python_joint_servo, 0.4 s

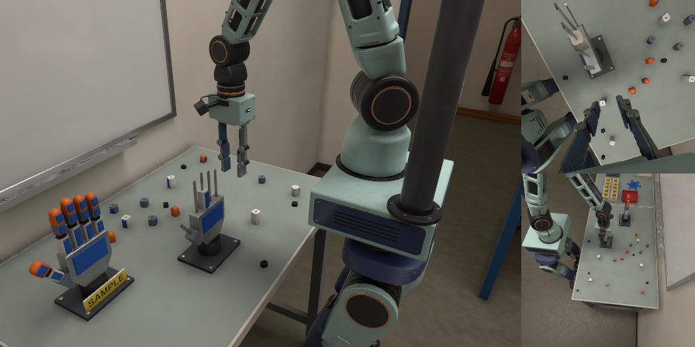R joints -31 16 -28 135 14 33 -92, 357 28 187, -1 0 -100, 99 -12 -1, 38. Torso joints 434. Base. Camera -124 759 644, 42 -77 -48, -87 -49 1
arm.servo_j([-0.535, 0.278, -0.492, 2.351, 0.251, 0.570, -1.611])
arm.gripper.move(0.038)
torso.move(0.434)
base.move(0.000, 0.000, 0.000)

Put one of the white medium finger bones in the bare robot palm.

arm.servo_j([-0.222, 0.471, -0.274, 2.482, 0.542, 0.242, -1.935])
